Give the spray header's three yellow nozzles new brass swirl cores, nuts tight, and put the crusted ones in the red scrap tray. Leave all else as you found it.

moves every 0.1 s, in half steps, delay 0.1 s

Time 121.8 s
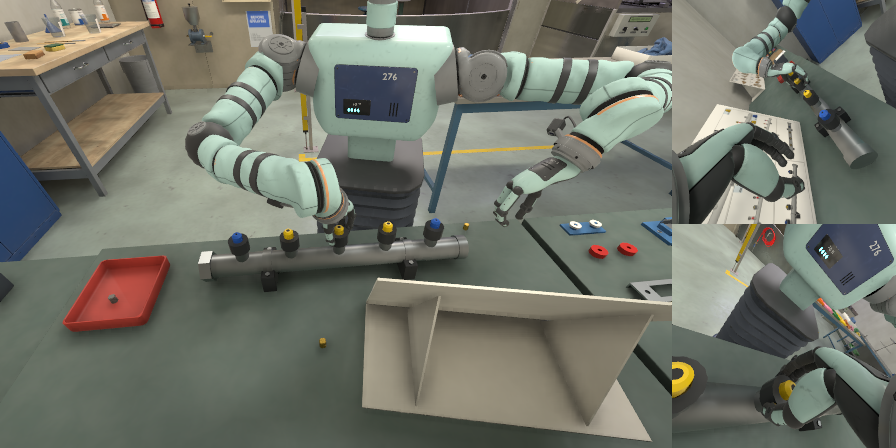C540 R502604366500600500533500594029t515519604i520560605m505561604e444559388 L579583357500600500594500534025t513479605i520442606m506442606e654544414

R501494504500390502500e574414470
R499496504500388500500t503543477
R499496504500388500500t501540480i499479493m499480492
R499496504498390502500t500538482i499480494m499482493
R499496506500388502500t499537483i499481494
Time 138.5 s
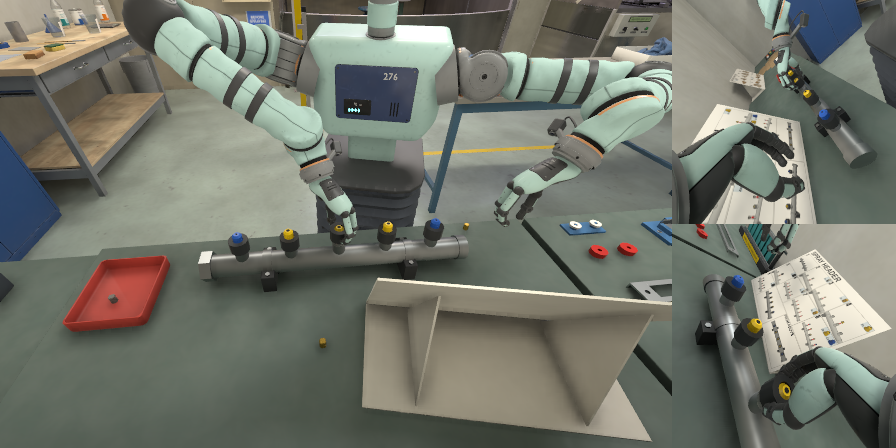C540 R502600366500600500555500416030t513519604i520561605m505562605e428516400 L579583357500600500594500534025t513479605i520442606m506442606e654544414

R498458500500536500500t500512497i499494498m501494498
R492440488500536500500t500511498i499495499
R480426472500536502500t500510498i499496499m500495498
R463446445500536502500m500495499
R448476422500536500500
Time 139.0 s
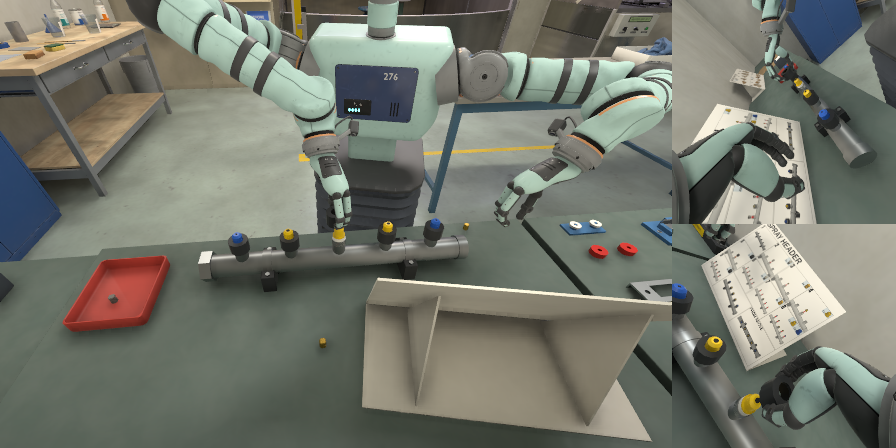C540 R500585362500600500523500403031t513517604i520561605m506562605e430506403 L579583358500600500594500534025t513479605i520442606m506442606e654544414

R440494411500538500500t500509498
R438504409498538500500
R444524413498536502500t501510498
R450546423498536502500
R461572443498536502500
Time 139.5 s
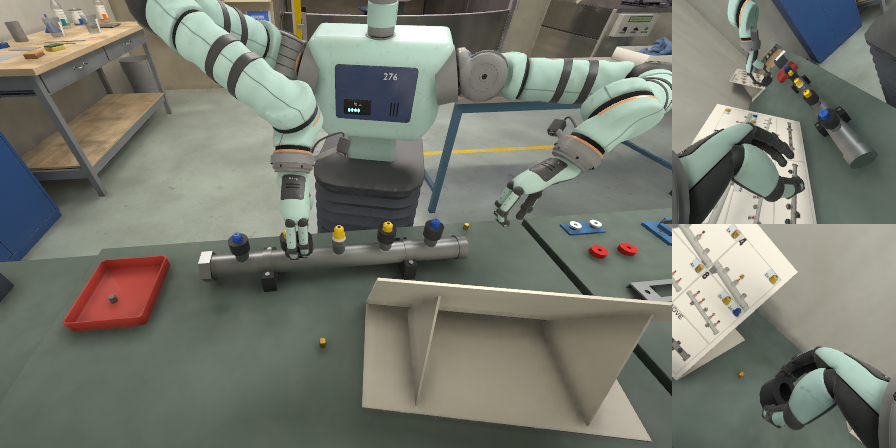C540 R485588338500600501488501401031t512517604i520561605m505562605e432513399 L579583357500600500594500534025t513479605i520442606m506442606e654544414

R472592463498536502500
R483604479498536500500
R493606493498536500500
R498598502498536502500
R499586504498536502500
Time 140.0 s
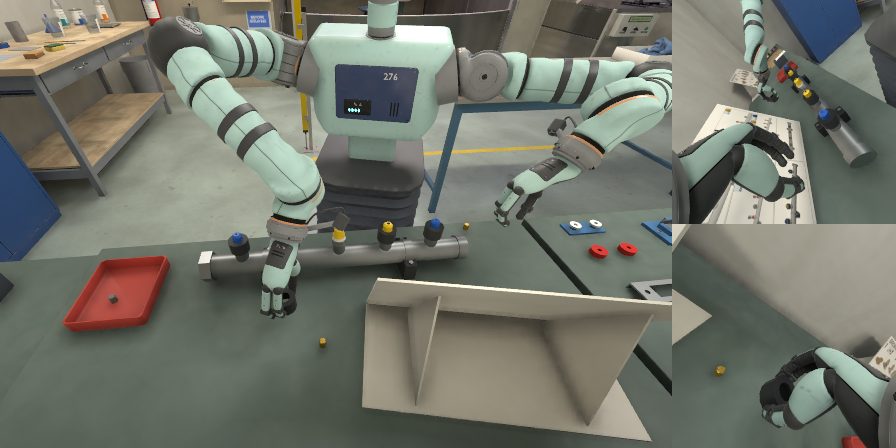C540 R480614330500600501455501411031t513517604i520561605m505562605e441530389 L579583357500600500594500534025t513479605i520442606m506442606e654544414

R499562504498536500500
R499538504498534500500
R499518504498520500500
Rt500507499i500498500m500496499
hold
